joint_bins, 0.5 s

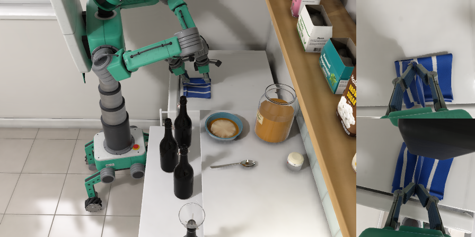R joints 115 13 51 128 -121 -59 139, 417 -82 124, 45 7 -89, -19 -97 -17, 4. L joints 111 -17 50 73 -70 -56 -110, 522 -101 123, 26 6 -96, -19 -97 -11, 5. Torso joints 335. Base. Camera 94 -1566 1324, 13 70 -70, 98 -18 0

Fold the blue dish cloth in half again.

128 129 128 128 128 128 128 0 127 128 129 127 127 127 128 0 128 128 128 128
